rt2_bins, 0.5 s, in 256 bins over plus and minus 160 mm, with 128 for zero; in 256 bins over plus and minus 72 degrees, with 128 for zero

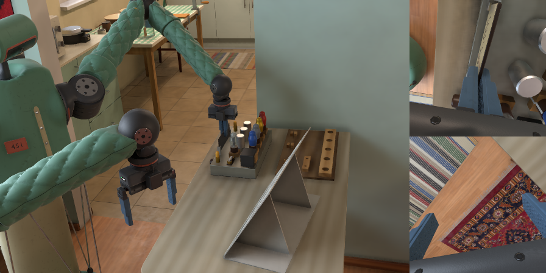R 797 68 330, 0 0 -100, 0 100 0, 110. L 245 742 101, 0 0 -100, 83 56 0, 3. Base. Camera 1647 -378 972, -73 53 -44, 62 78 -8

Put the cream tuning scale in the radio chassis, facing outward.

0 128 128 128 128 128 128 0 128 128 122 128 128 128 255 128 128 128
